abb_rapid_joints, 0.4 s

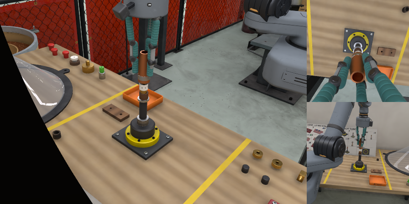R joints -18 -43 31 80 -23 81 89, 402 410 237, 0 0 -100, 77 64 0, 30. Torso joints 781. Base. Camera 55 963 558, 42 -73 -55, -85 -52 4
MoveAbsJ [-18.5,-43.2,31.3,80.4,-23.0,80.7,88.9], vmax, fine, tool0;
g_MoveTo 30.0;
Set_torso [781.3];
Set_base [0.0,0.0,0.0];

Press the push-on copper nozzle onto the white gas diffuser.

MoveAbsJ [-18.1,-43.5,31.7,81.0,-22.5,79.5,89.3], vmax, fine, tool0;
g_MoveTo 1.2;
Set_base [-0.2,0.0,0.0];
